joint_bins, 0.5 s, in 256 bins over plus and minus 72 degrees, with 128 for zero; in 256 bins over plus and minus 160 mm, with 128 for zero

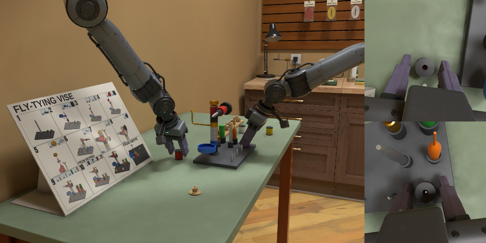R joints -5 26 -61 94 3 -42 18, 255 -22 38, 33 33 -89, 71 -70 0, 42. L joints 17 57 -88 97 1 -20 45, 266 232 32, 32 -34 -88, -73 -68 0, 44. Torso joints 707. Base. Camera -839 594 424, 92 -32 -24, -33 -94 -3

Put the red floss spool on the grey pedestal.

124 142 133 144 122 126 136 115 128 128 128 128 128 128 128 118 127 128 128 128
